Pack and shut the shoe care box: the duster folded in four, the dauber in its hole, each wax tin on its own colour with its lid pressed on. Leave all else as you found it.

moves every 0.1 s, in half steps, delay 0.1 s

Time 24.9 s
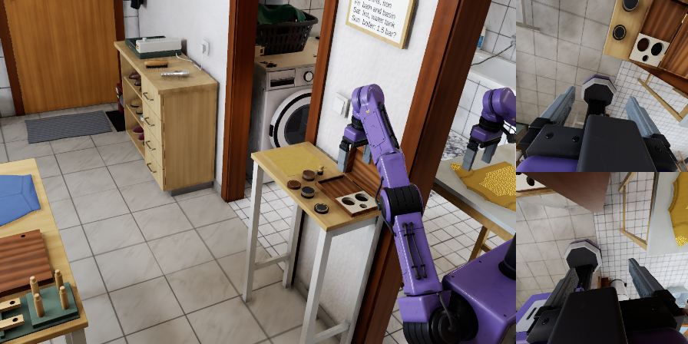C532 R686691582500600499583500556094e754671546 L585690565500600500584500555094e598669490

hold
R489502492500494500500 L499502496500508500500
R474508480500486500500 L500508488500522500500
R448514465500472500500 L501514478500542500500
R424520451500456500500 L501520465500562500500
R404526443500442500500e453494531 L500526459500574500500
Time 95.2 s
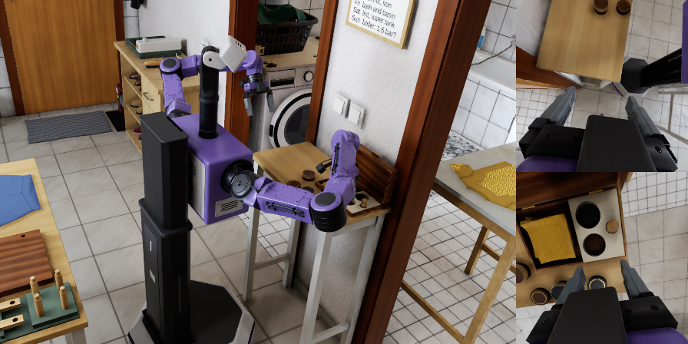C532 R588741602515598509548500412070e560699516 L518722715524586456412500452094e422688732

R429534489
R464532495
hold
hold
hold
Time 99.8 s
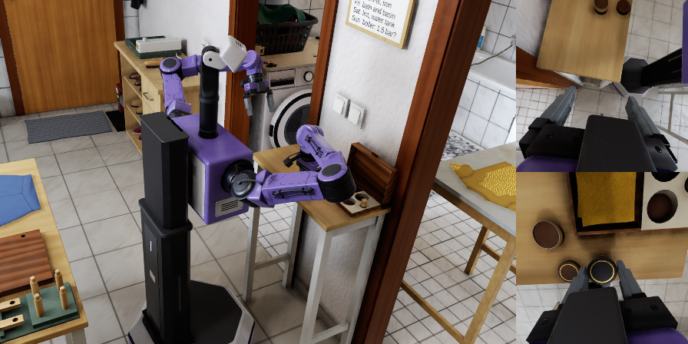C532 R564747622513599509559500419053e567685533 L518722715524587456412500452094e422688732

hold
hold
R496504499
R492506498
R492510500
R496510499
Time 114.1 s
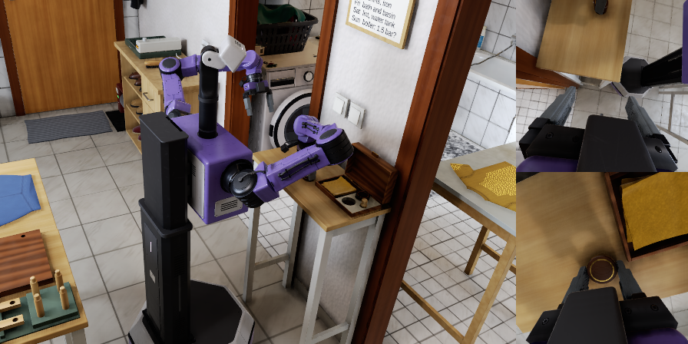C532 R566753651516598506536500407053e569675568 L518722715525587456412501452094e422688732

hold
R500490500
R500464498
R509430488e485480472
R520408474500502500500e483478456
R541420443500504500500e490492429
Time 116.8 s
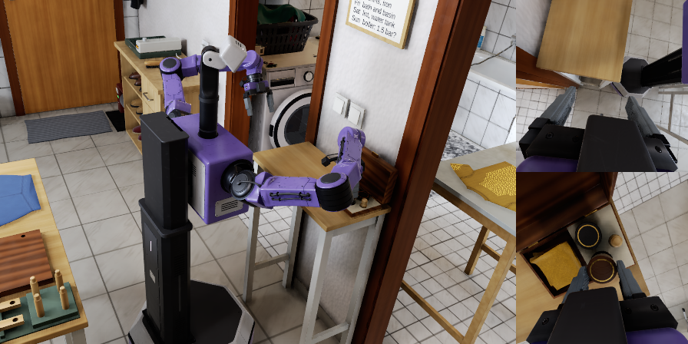C532 R599744610516599504524500403053e565689527 L518722715524587456412500452094e422688732

R498530502
R498524502
R500520500
R500516500
Re502510498
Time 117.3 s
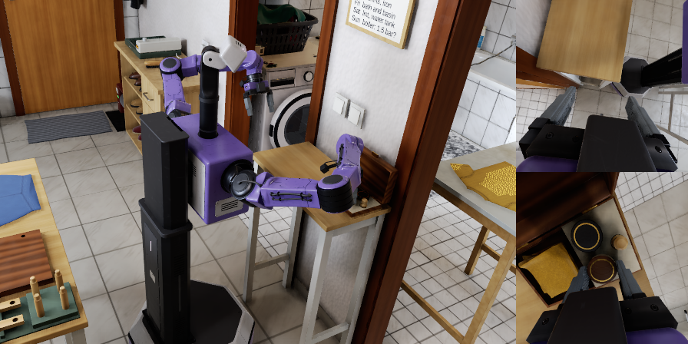C532 R599751611516599504524500403053e566690528 L518722715524587456412500452094e422688732

hold
hold
hold
hold
R500500500500500500515
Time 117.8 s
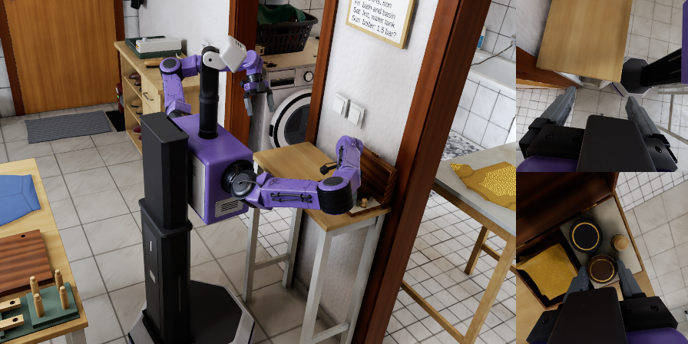C532 R599752611516599504524500403053e566692528 L518722715525586456412500452094e422688732

R500500500500500500511
hold
hold
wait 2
R502476500
R502450500
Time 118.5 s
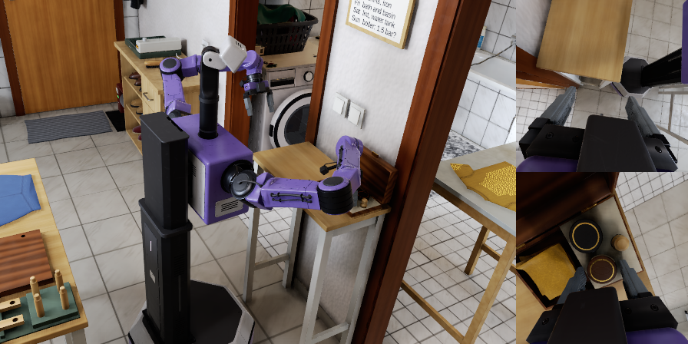C532 R599752611516599504524500403064e566692528 L518722715524587456412500452094e422688732

R496412507500494500500
R487386516500488498500e488460510
R475372532501476496500e488452520
R468372544501466496500e490448529
R475372550501464496500e490444539
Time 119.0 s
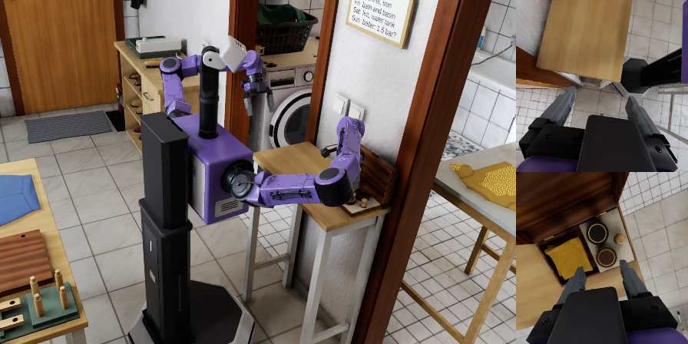C532 R596729615517598506535500406064e564683530 L518722715524587456412500452094e422688732

R491376551501468496486e492444547
R530400553500478498500e501454562
R568434557e513468576
R596470561e523484586
R605494563e526496589
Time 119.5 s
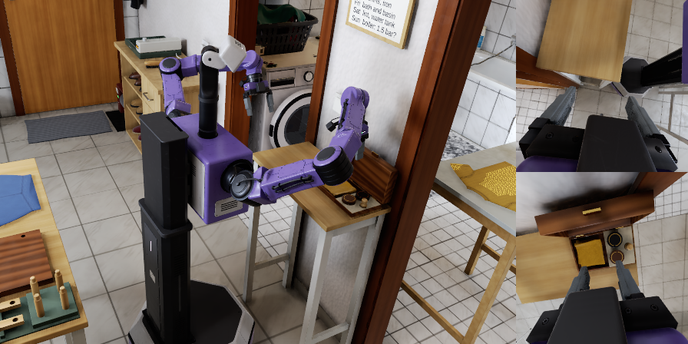C532 R602710626517598509548500413050e565674544 L518722715525587456412500452094e422688732

R595506555e524504581
R576508545e519508567
R550506527
hold
hold
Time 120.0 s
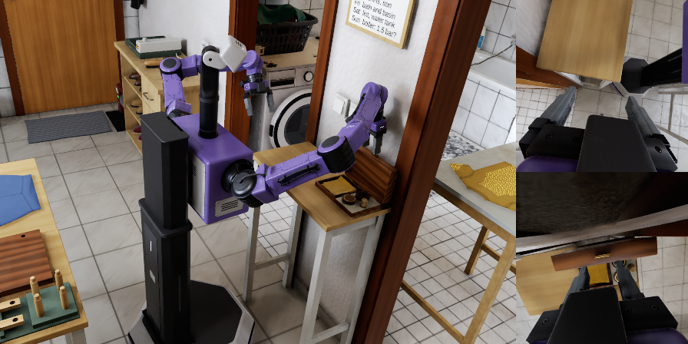C532 R616711634516598509549500413050e568675556 L518722716525587456412500452094e422688732

hold
hold
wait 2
R510512500
R518524500
R520534500
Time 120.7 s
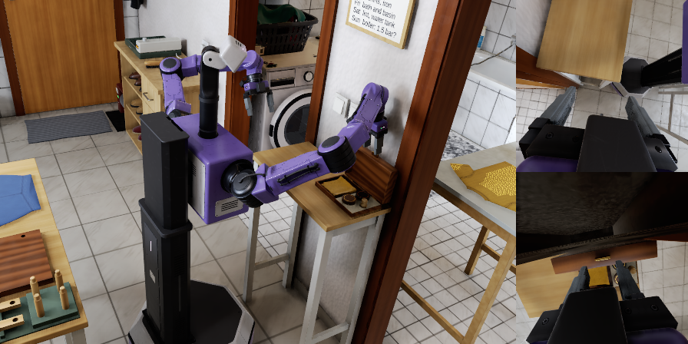C532 R617712634517598509548500412050e569675557 L518722715525586456412500452094e422688732

R516534499
R508522500
hold
hold
R500502500502500498460
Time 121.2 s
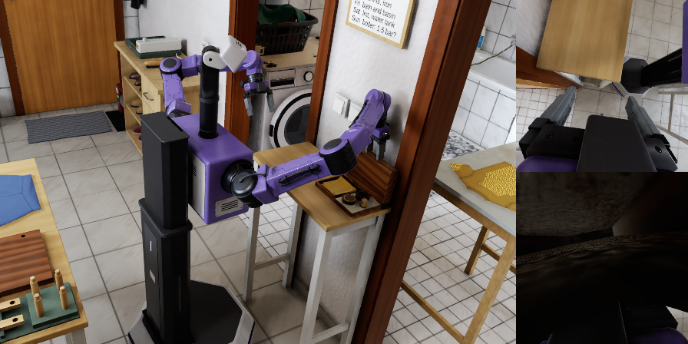C532 R620717634517598509548500412050e570677557 L518722715524587456412500452094e422688732

R500502500502500500460
R500500500500500500460
hold
hold
R500500500500500500465
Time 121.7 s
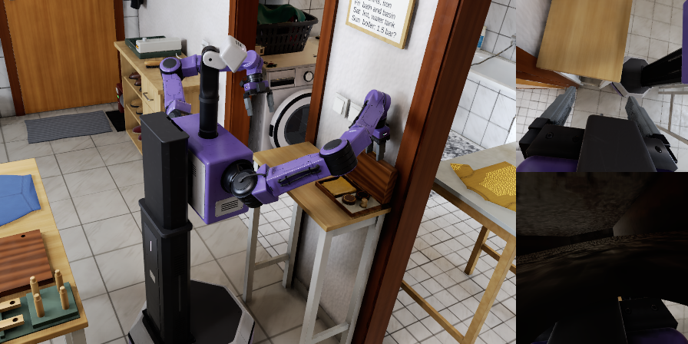C532 R620717635517598510548500412035e570677557 L518722715524587456412500452094e422688732

hold
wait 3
R484498488503500495500
R464496478506500489500
R438498465510500484500e484506413
R421504457510500482500e480516400
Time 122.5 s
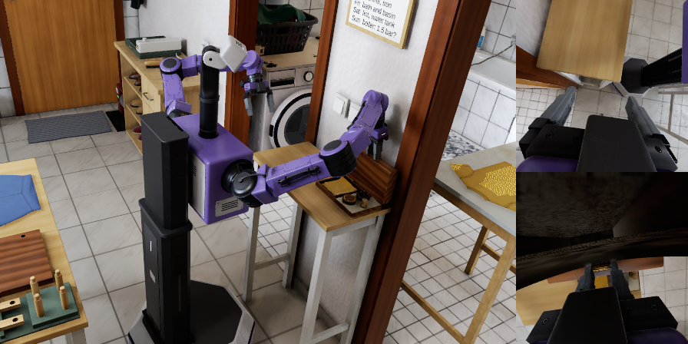C532 R618717634520597511548500412031e569677553 L518722716524586456412500452094e422688732

R416516454512500480500
R416526454512500480500
R420538455510498484500
R424548455
R429560459503498496500
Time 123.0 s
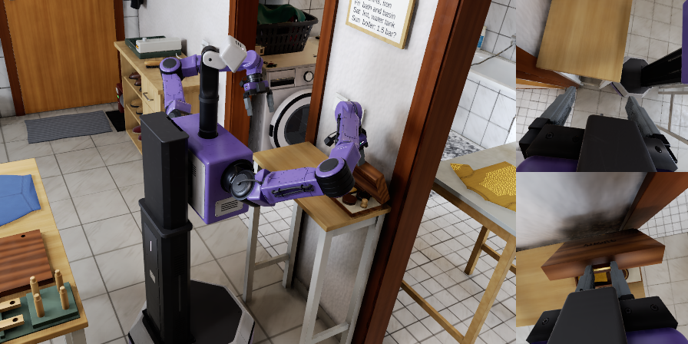C532 R600721624536591520548500412031e564683530 L518722716525586456412500452094e422688732

R433570459500500500500
R440580465e494550458
R449586471
R462580478
R473570484
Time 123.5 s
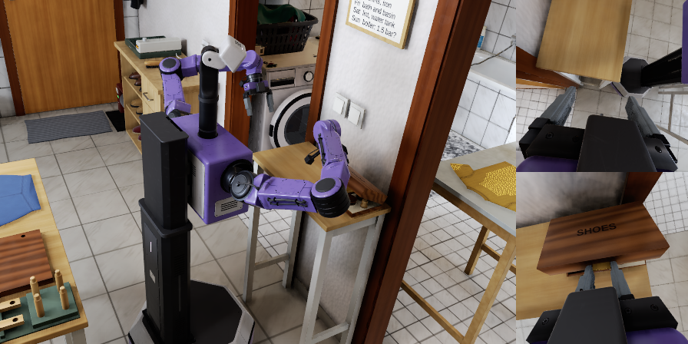C532 R588734617537590520548500412032e562691522 L518722715525586456412500452094e422688732

R480560488
R484552490
R489548492
R493542492
R497528495
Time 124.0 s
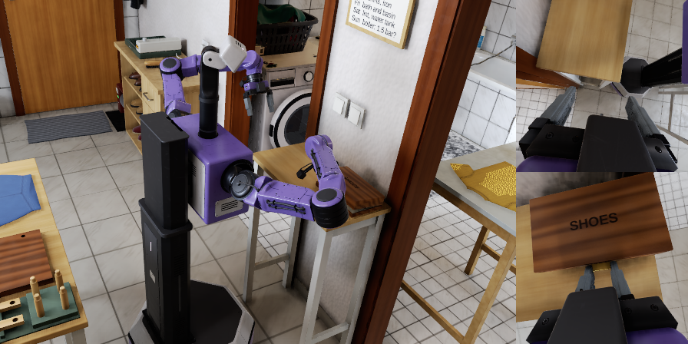C532 R583747614537591520548500412032e562697519 L518722715525586456412500452094e422688732

hold
hold
R500506498
hold
hold
R500506498500500502517
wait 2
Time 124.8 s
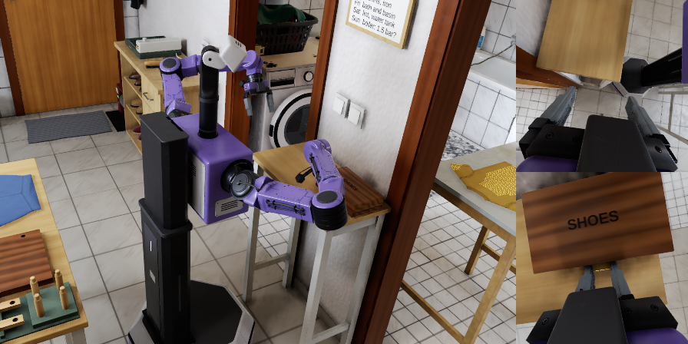C532 R583749614537591520548500412034e562698518 L518722716525586456412500452094e422688732

hold
R495486497
R488466491
R486440491494500509500
R489418494487500522500
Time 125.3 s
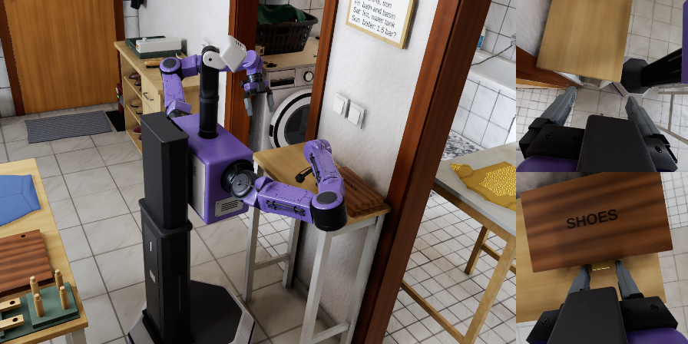C532 R582748613536591520548500412048e561698518 L518722715524586456412500452094e422688732

R496404501481500533500e506430542
R501396506478500538500e507422555
R502404509480500539500
R503422507483500533500
R503446505489500524500
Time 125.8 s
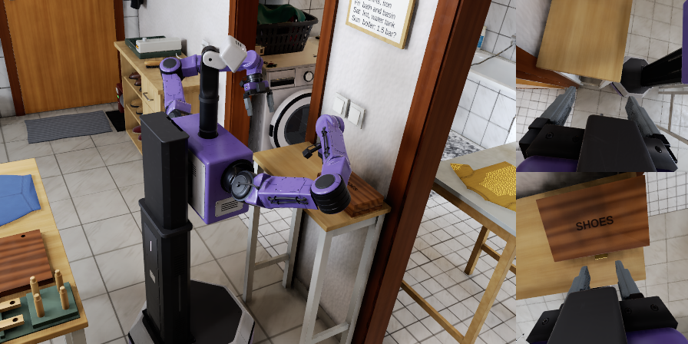C532 R581730613517598509548500412048e562686525 L518722716524587456412500452094e422688732

R502470500
hold
hold
R500500500
hold
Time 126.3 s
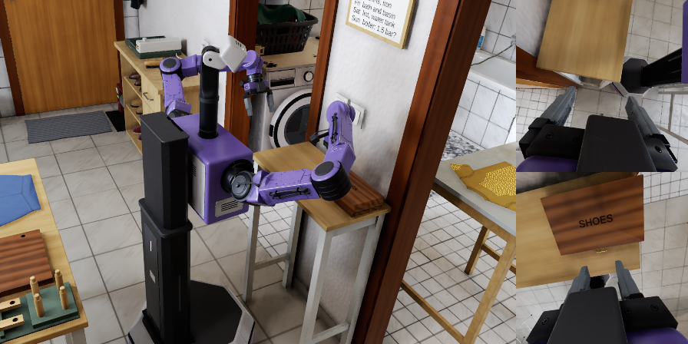C532 R582723613507600504548500412048e562680529 L518722715524587456412500452094e422688732

hold
hold
hold
hold
hold
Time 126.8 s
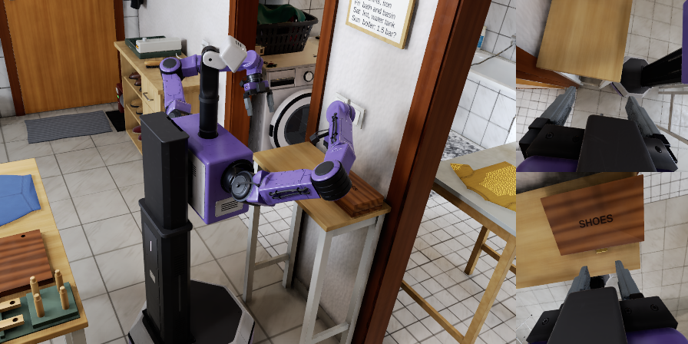C532 R582723613507600504548500412048e562680529 L518722715524587456412500452094e422688732

hold
hold
hold
hold
hold
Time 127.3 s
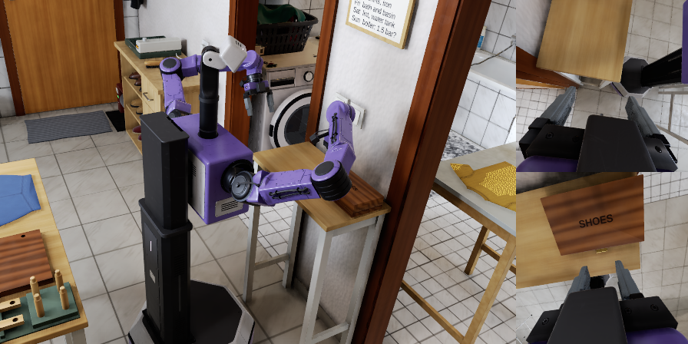C532 R582723613507600504548500412048e562680529 L518722715524587456412500452094e422688732

done
